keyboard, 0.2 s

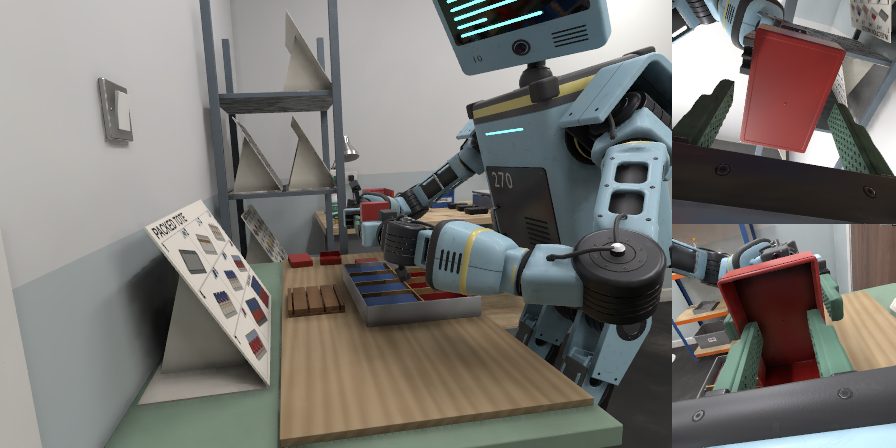R 84 154 921, 13 1 -99, -99 0 -13, 40. L 88 152 891, -13 0 99, -99 0 -13, 82. Base. Camera 344, -1 16 99, 100 5 0

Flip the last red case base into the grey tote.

R> d3 f3 w14 i2 q3 j3 z5 L> d1 r1 s14
